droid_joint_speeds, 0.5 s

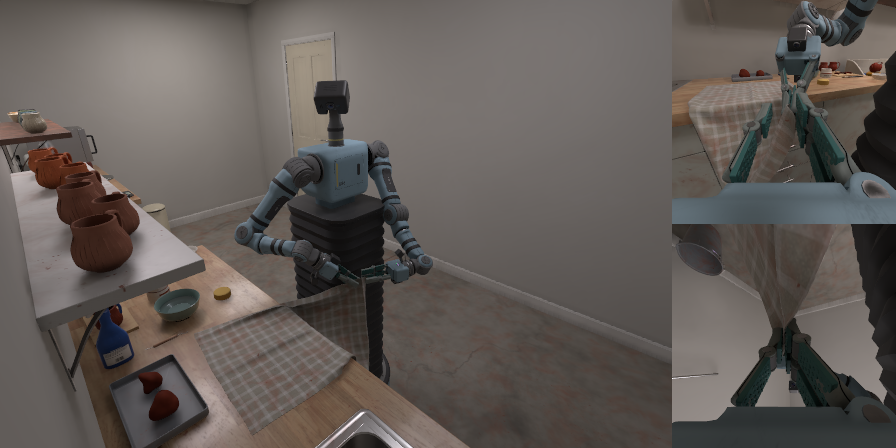R joints -26 41 126 69 -52 -45, 292 -181 975, 42 64 -64, -83 56 0, 2. L joints 34 -15 25 73 -96 60, 322 -136 991, -38 -93 0, -93 38 0, 30. Torso joints 481. Camera 1102 -954 1678, -70 60 -39, 67 74 -4

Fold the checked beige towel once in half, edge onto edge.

[0.00, 0.00, 0.00, -0.01, -0.01, 0.00, 1.00, -0.07, 0.13, 0.31, 0.08, -0.18, 0.20, 0.70, 0.000]
